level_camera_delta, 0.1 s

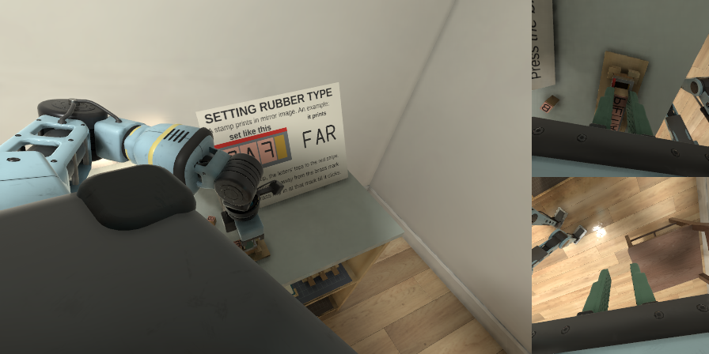R 460 343 -95, 0 100 1, 98 0 22, 29. L -45 514 290, 0 100 0, 38 0 -92, 19. Base. Head 42 46. Camera 1374, 0 72 69, 100 0 0

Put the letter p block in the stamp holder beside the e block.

R500500500500500500499 L496505498500500500481 B500500500
